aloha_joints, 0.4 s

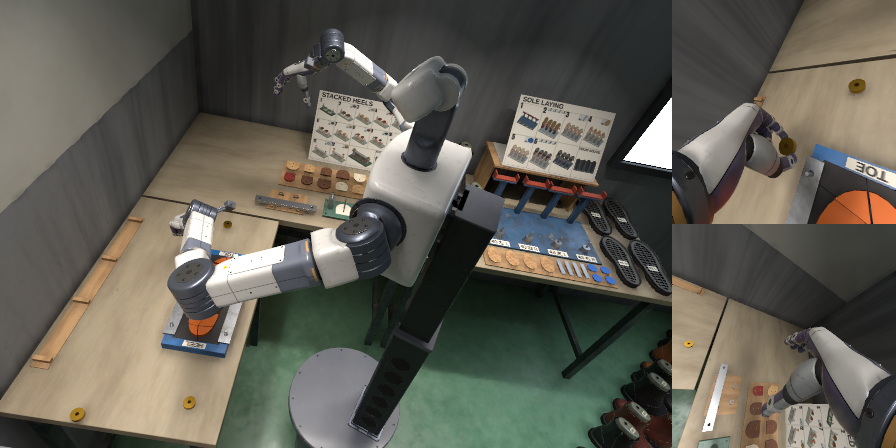R joints 72 62 -43 112 -112 94 -141, 538 -317 432, 0 0 -100, 100 0 0, 96, tips 15 -12 123, 21 106 124, 4 106 125, -13 107 122, -28 104 102. L joints 63 33 -88 85 42 -46 45, 620 101 81, 0 -1 -100, -93 37 0, 15, tips 15 -25 124, 15 -66 125, 6 -45 63, -10 -43 56, -22 -42 51. Torso joints 816. Camera -39 786 1066, 22 -70 -68, -89 -43 16
[1.095, 0.578, -1.528, 1.483, 0.733, -0.807, 0.793, 0.16, 0.015, -0.025, 0.124, 0.015, -0.066, 0.125, 0.006, -0.045, 0.063, -0.010, -0.043, 0.056, -0.022, -0.042, 0.051, 1.259, 1.089, -0.754, 1.961, -1.960, 1.643, -2.457, 1.00, 0.015, -0.012, 0.123, 0.021, 0.106, 0.124, 0.004, 0.106, 0.125, -0.013, 0.107, 0.122, -0.028, 0.104, 0.102, 0.816]

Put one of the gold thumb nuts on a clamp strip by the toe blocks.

[1.066, 0.655, -1.544, 1.639, 0.651, -0.857, 0.887, 0.01, 0.015, -0.035, 0.122, 0.016, -0.057, 0.122, 0.006, -0.046, 0.063, -0.011, -0.043, 0.056, -0.022, -0.042, 0.051, 1.264, 1.087, -0.754, 1.957, -1.959, 1.648, -2.459, 1.00, 0.015, -0.012, 0.123, 0.021, 0.106, 0.124, 0.004, 0.106, 0.125, -0.013, 0.107, 0.122, -0.028, 0.104, 0.102, 0.814]
